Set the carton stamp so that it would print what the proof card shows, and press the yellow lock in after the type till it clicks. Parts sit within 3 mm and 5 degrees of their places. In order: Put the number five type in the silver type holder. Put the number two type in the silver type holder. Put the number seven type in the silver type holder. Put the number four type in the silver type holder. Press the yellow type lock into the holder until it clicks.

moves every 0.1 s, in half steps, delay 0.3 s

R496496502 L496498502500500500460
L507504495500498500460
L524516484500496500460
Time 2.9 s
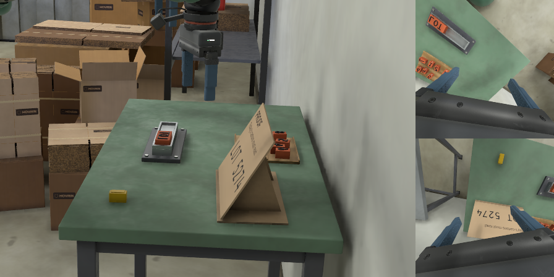C518 R498587592500600500461500592110e428515487 L473578751500600500461500592110e359541804

L545532470500490500468
L564544460500486500500
L573550453500482500500e585510458
L578554448500478498500e587510453
R496496500 L578554450500474498500e588514449
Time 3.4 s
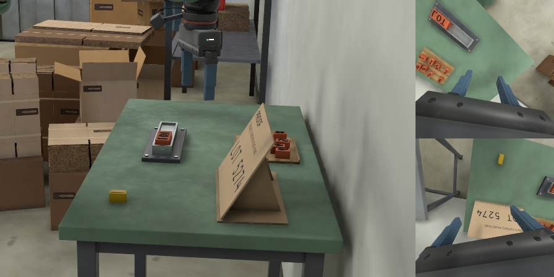C518 R498587593500600500461500592110e428515487 L480583747499600500457500590056e365542802

L578554450500472498500
L580554450500470498500
L577552452500470498500
L578554450500470498500e587528435
L580554450500468498500e588528429
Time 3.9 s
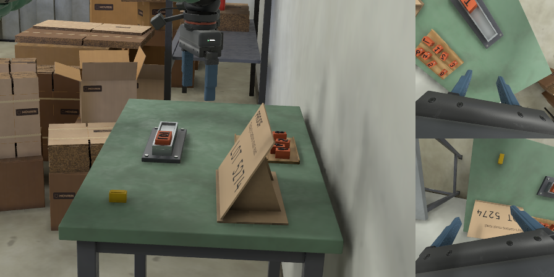C518 R499587592500600500461500592110e428515487 L501597734499600500438499579056e385544791

L580554450500468498500e586532424
L580554450500468498500e587538420
L578554450500470498500e585542416
L577552452500470498500e581544412
L578554450500472498500e580550406
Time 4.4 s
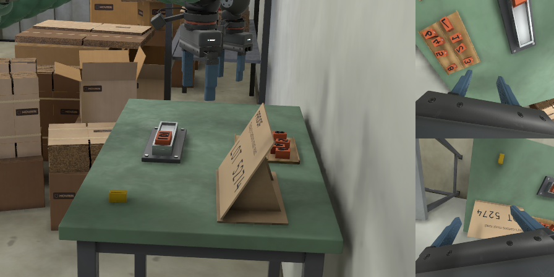C518 R499587592500600500461500592110e428515487 L522612721499600500419499559056e404549776

L578554450500474498500e579556399
L575552451500476498500e573560395
L575552453500478498500e572566387
L562550462500482498500e561560394
L549546469500486498500
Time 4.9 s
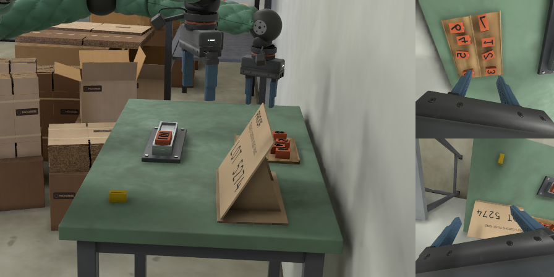C518 R499587592500600500461500592110e428514488 L543627708499600500407499536056e423559755

L532538481500492498500
L515530489500496498500
L504518498
L498506500
hold
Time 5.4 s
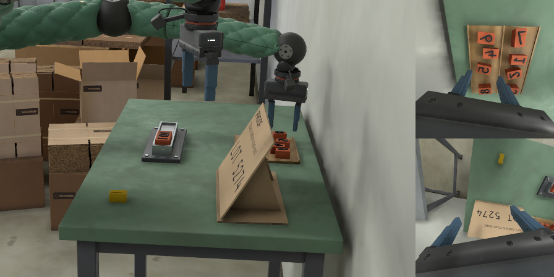C518 R499587592500600500461500592110e428514488 L557640699499600500403499524056e434570735

hold
L498496502
hold
hold
hold
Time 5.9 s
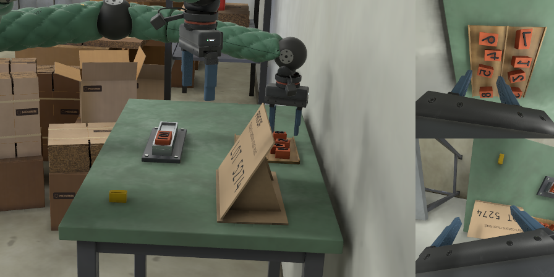C518 R498587592500600500461500592110e428514488 L558642699500600500403500524056e435572734

hold
hold
L494494501
L492492503
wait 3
L496506500
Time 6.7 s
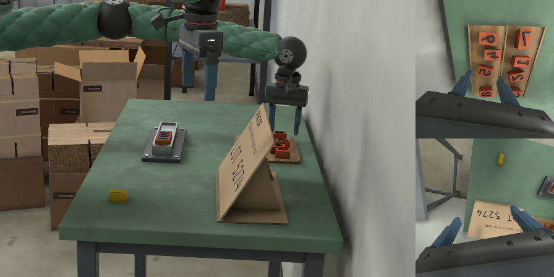C518 R499587592500600500461500592110e428514488 L557641699500600500403500524056e435571735

L496516500500502498500
L496524500
L496524502500502500500
L496524502
L496518502
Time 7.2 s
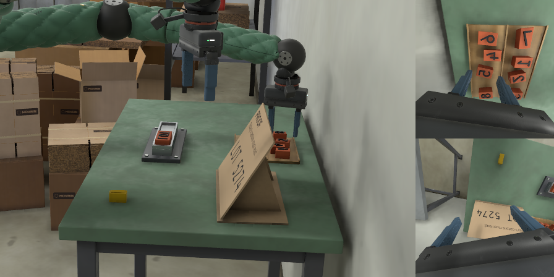C518 R499587592500600500461500592110e428514488 L557644699500600500403500525056e435572735

L496510500
hold
hold
L496496502
hold
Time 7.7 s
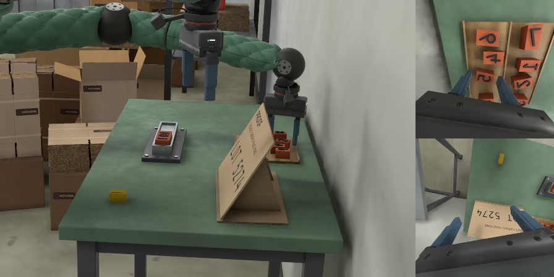C518 R499587592500600500461500592110e428514488 L557649699500600500403500525056e435576735

hold
L496496502500500500471
hold
hold
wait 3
L496484502
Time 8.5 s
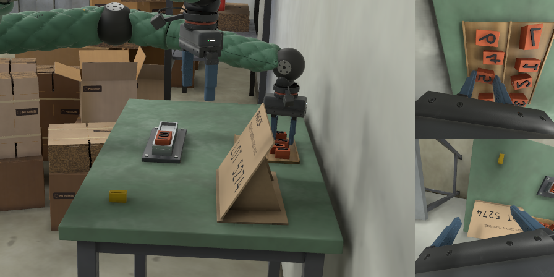C518 R498587592500600500461500592110e428514488 L557649699500600500403500525036e435576735

L496462502e509496473
L488442501e502480484
L470428499e493470505
L444436500500496500500e480468536
L415454503498494500500e465464565
L395476503498492500500e456468578
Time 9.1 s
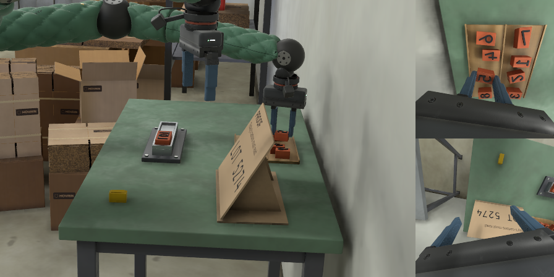C518 R499587592500600500461500592110e428514488 L556641699500600500403500525036e434572736

L387488502500490502500e454476574
L388494499500490502500e457486566
L384498498500490502500e453482564
L388496499498490502500e454484558
L386496498498490502500e454484554
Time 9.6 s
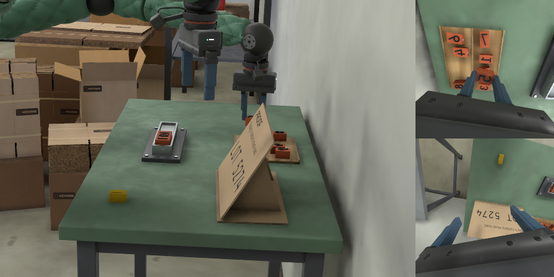C518 R498587593500600500461500592110e428514488 L533633699501600501402501519036e422559756

L385496500500490502500
L385496500500490502500
L387496501500490502500e455492546
L389498501500492502500e456490542
L401500500500494502500e463492532
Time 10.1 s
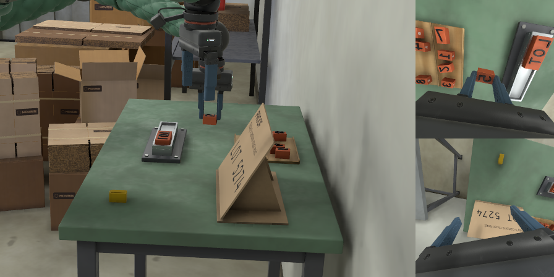C518 R498587592500600500461500592110e428515487 L507633698501600500401501512036e407551774

L416504499498494502500e469498527
L438510500
L464516500
L480516500
hold
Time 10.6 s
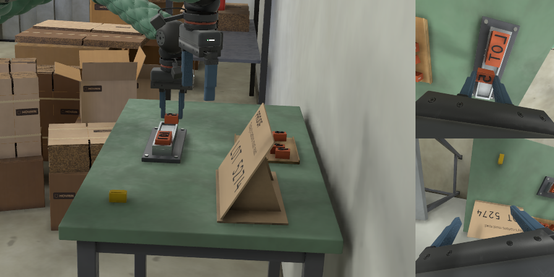C518 R498587592500600500461500592110e428515488 L481633698500600500400500505036e394547785

hold
hold
hold
hold
L498498502
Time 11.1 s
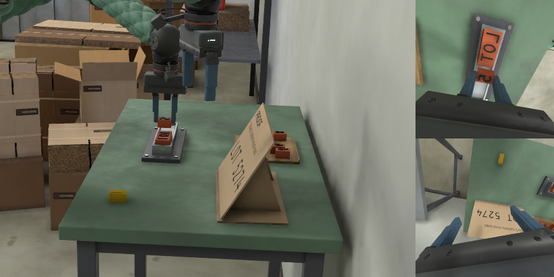C518 R499587592500600500461500592110e428515488 L477636698500600500400500504036e392548787

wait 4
L498498500
hold
hold
hold
L500508502502498498500
L502518502
L500522502
L500520502
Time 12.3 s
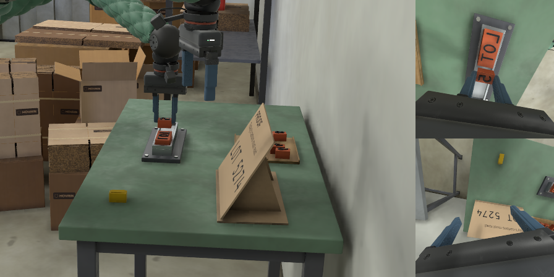C518 R498587592500600500461500592110e428515488 L477636698500600500400500504036e392548787

L498518500
L498514500
L496508498
L496504496
L496502496
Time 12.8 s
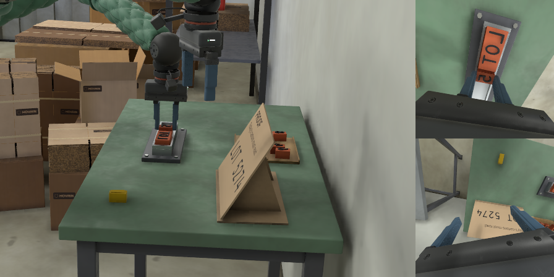C518 R499587592500600500461500592110e428515488 L477641698500600501400500503036e394551786

hold
hold
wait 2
L496500498500500500519
hold
hold
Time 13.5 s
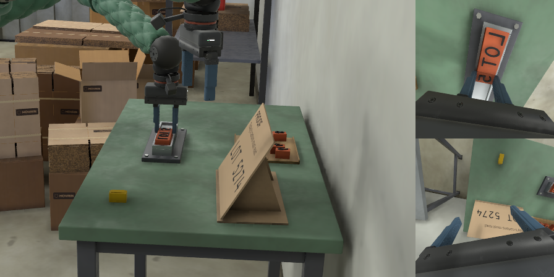C518 R498587592500600500461500592110e428515488 L477643697500600501400500503036e395552786

L498496502
L498484502
L498464502e500488496
L516450504500498500500e507486489
L548448505500494500500e523490476
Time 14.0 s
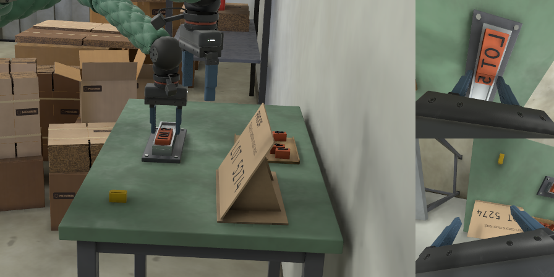C518 R499587592500600500461500592110e428515488 L477644697500600501400500503055e395552786

L578466506498492500500e540502464
L596486508498488500500e553514455
L601502510500486500500e559524450
L605506511500486500500e564530444
L605504511500486498500e564534442
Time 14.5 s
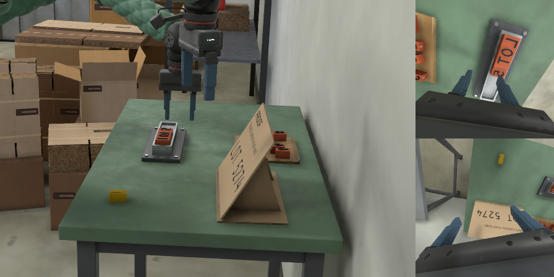C518 R498587592500600500461500592110e428515488 L489634698500600500400500499055e397548782

L606504509500484498500e565538438
L601506510500484498500e563536434
L599510510500486498500e563540430
L588514509500490498500e557544433
L572520507500492498500e550548441
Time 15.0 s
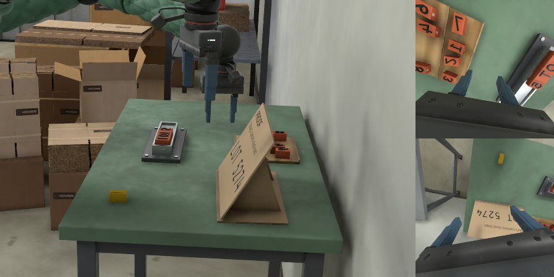C518 R499587592500600500461500592110e428514488 L517636700499600500401499486055e411553770

L548524507e539542454
L524524504500498498500e528530467
L508518503e518526478
L500508502
hold
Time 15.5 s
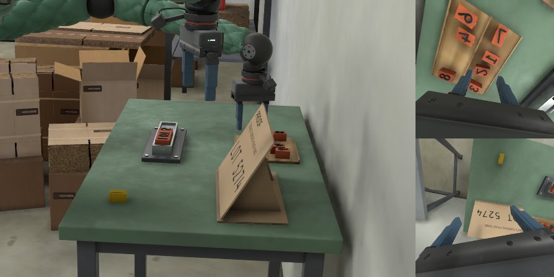C518 R499587592500600500461500592110e428514488 L536641702499600500402499478055e422561757

hold
hold
hold
L498510502
L500522502500500498500
L500528502
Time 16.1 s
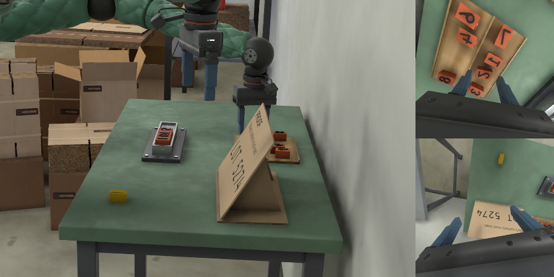C518 R498587592500600500461500592110e428514488 L536643702500600500402500478055e423563756

L498524502
L496514502
hold
hold
hold
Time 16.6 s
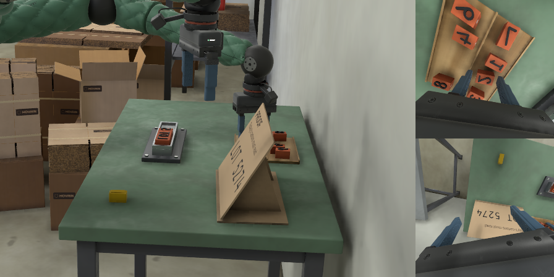C518 R499587592500600500461500592110e428514488 L537649702500600500402500478055e424566756

hold
L498498500500500500471
hold
hold
hold
L496496502
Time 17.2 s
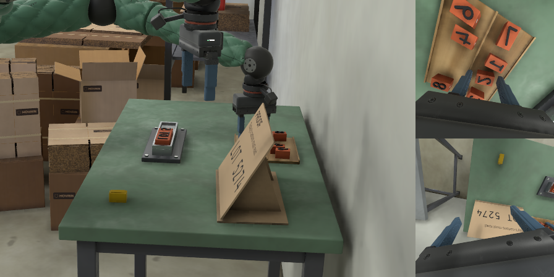C518 R498587592500600500461500592110e428514488 L537649702500600500402500478054e424566756

hold
L498492502
L498474502
L494450501500506500500
L480434502500534500500e496480500
L464434502500564500500e487478513
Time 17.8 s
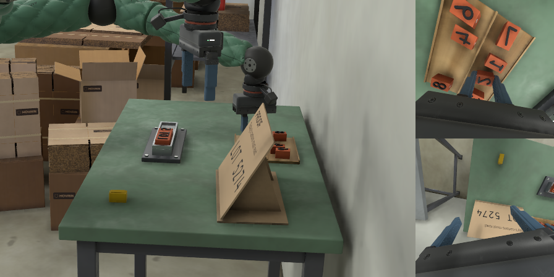C518 R499587592500600500461500592110e428514488 L537649702500600500402500478036e424566756

L447446503500584500500e481490526
L438468502500594500500e478502534
L439486504500596502500e481508530
L441492504500596502500e481514530
L443494502500598502500e483518528
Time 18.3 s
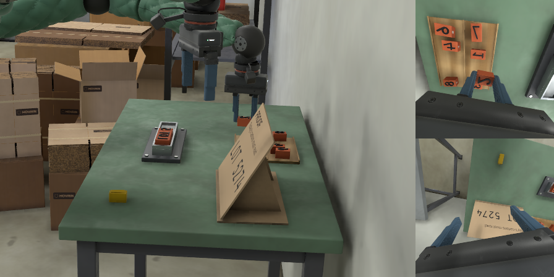C518 R498587592500600500461500592110e428514488 L529635702501600500403501525036e419559762

L444494500500596500500e483520528
L445494502500596500500e483518526
L445496502500596500500e483522526
L445496502500596502500e483520524
L445496502500598502500e483522524
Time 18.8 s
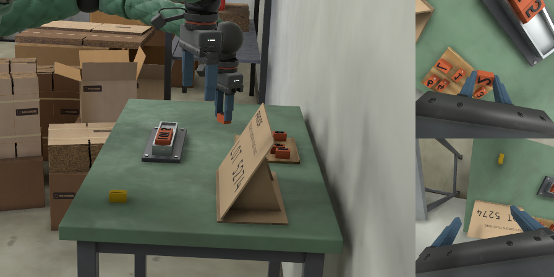C518 R499587592500600500461500592110e428514488 L515634703500600500456500590036e411559772

L447496503500596500500e484518522
L445498502500598500500e481520524
L443496502500598500500e482516522
L441494502500596502500e479518524
L438494502500596502500e480514522
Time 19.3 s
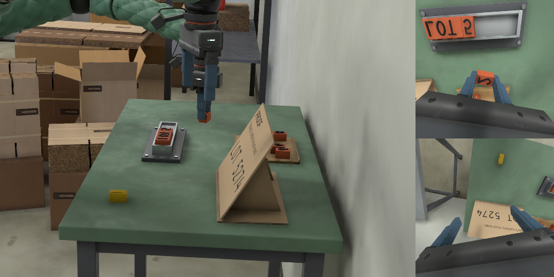C518 R499587592500600500461500592110e428514488 L501633703500600500540500592036e403562781

L433498503500594500500e475516526
L431502503500590500500e473514525
L435506503500576500500
L451512503500552502500
L472514501500530502500
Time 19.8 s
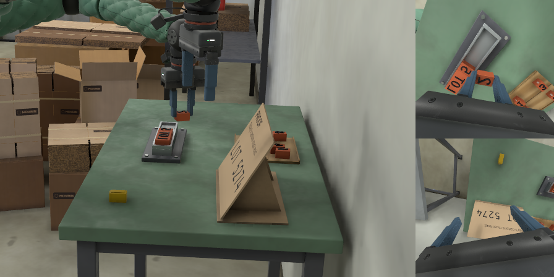C518 R498587592500600500461500592110e428515487 L486633704500600500595500530036e395564789

L488512501
hold
hold
hold
hold
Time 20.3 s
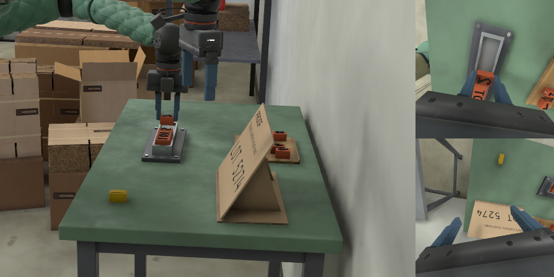C518 R498587592500600500461500592110e428515488 L478636704499600500600501496036e391567794

L496506504500502498500
L493518507500502496500
L493524507
L498520504
L498516500
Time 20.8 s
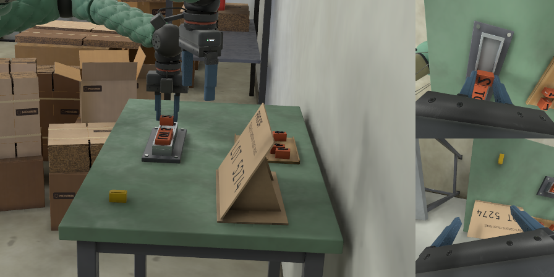C518 R498587592500600500461500592110e428515488 L478637704500600500600500496036e390568794

L498514498
L496510496
L497504494
Le509504495
L498498500
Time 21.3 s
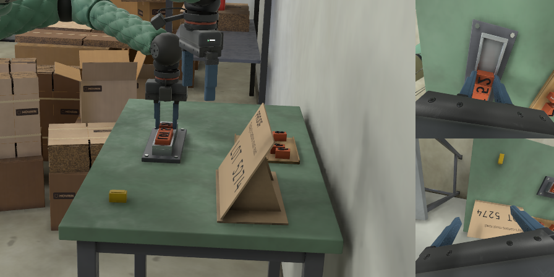C518 R499587592500600500461500592110e428515487 L477643704501600500600499496036e390571795

hold
hold
hold
L498498502498500500514
hold
hold
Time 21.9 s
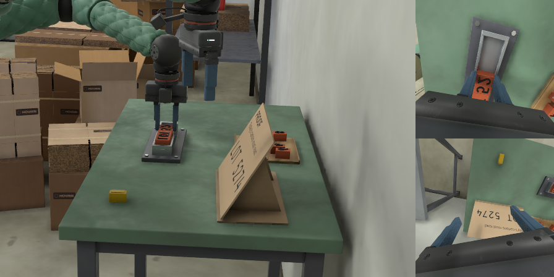C518 R498587592500600500461500592110e428515487 L477644704501600500600499496036e391571794

hold
L496484500
L496462500
L517448494500512500500e518476482
L550450481500532500500
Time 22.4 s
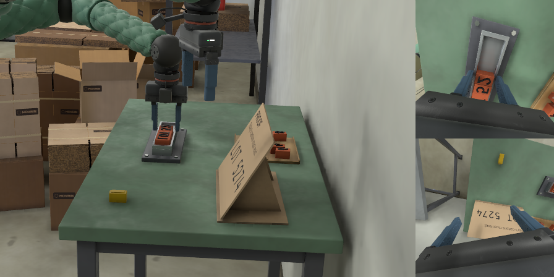C518 R498587592500600500461500592110e428515487 L477644704500600500600500496050e390571795

L580464466500552500494
L597486460500566500500
L601502460500576500500e582524426
L603506460500584498500e581522420
L601506458500588498500e579528416
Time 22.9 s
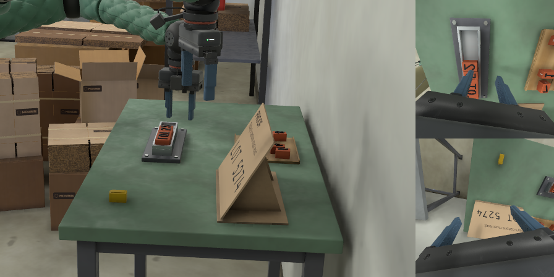C518 R498587592500600500461500592110e428515487 L487634700500600500597500475050e397567788

L599506460500586498500e575532413
L601504460500582498500e574530407
L596508462500574498500e570530403
L588514465500562498500e562530406
L573520471500548498500e553528413
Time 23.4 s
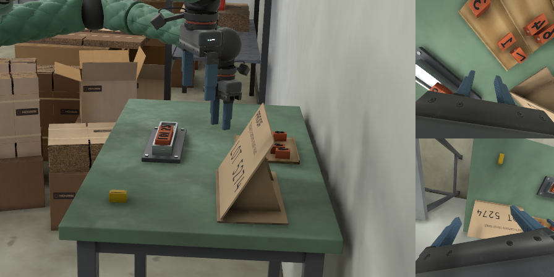C518 R499587592500600500461500592110e428514488 L516636688499600499549500413044e416572769

L550522481500532498500
L525526491500518498500
L508518497500508498500
L500508502
hold
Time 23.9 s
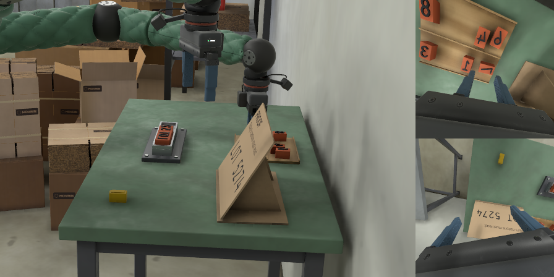C518 R499587592500600500461500592110e428515488 L536641681499600500507500400044e428577750

hold
hold
hold
hold
hold
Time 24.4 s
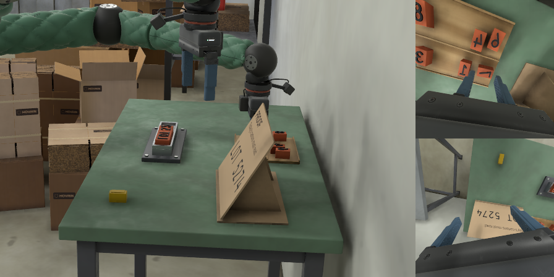C518 R498587592500600500461500592110e428515488 L536643680499600500505500400044e429579749

hold
L498496502
hold
L496496502
L496496502
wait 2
L500510500500502498500
L502522500500504498500
L500530500
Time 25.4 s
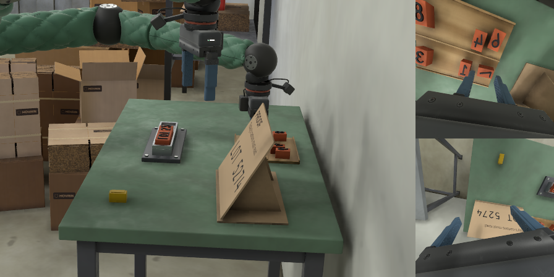C518 R498587592500600500461500592110e428515488 L536643681499600500505500400044e429579749

L498524502
L498514502
hold
L496496500
hold
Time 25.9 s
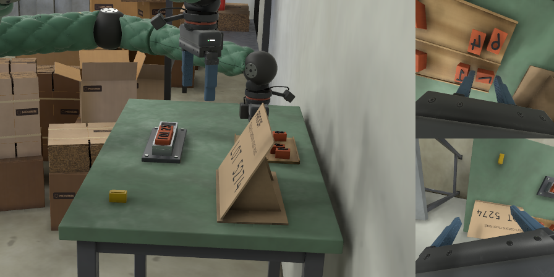C518 R499587592500600500461500592110e428515488 L537648680500600500503500400044e430582749

hold
hold
L498496502500500500482
hold
hold
hold
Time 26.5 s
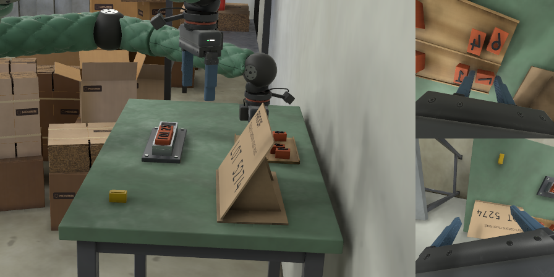C518 R498587592500600500461500592110e428515488 L537649680500600500503500400044e430582749

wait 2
L498484500
L498458500e508488483
L485436507500490500500e498472498
L462426518500474500500e486464521
L434440533500454500500e469474551
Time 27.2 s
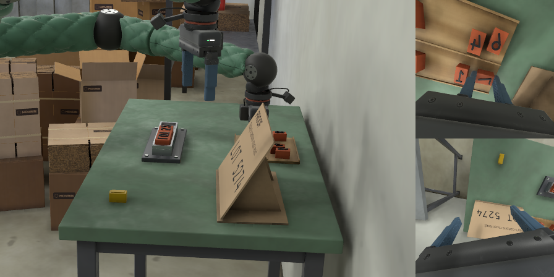C518 R499587592500600500461500592110e428515488 L537648680500600500503500400036e430582749

L411460545498438500500e456484572
L396480556498424500500e445486583
L390492557500416502500e439490582
L388496557500410502500e436492580
L388496555500410502500e434492576
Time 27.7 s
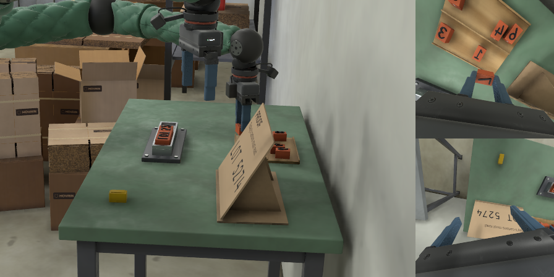C518 R498587592500600500461500592110e428514488 L526634686501600500532500405036e422573761

L390496555500412502500e430490571
L390494555500418502500e429490567
L398498552498432502500e431500561
L411502545498446502500e438502552
L432512533500464502500
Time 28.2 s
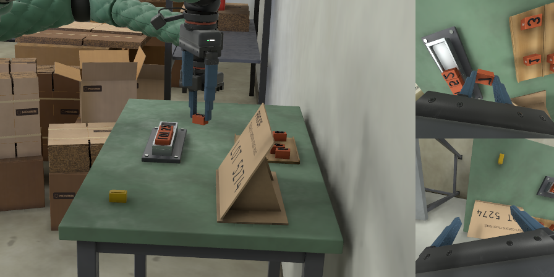C518 R498587592500600500461500592110e428514487 L498633700501600501589499455036e402568784

L460518518500480502500
L479516510
hold
L496500502
hold
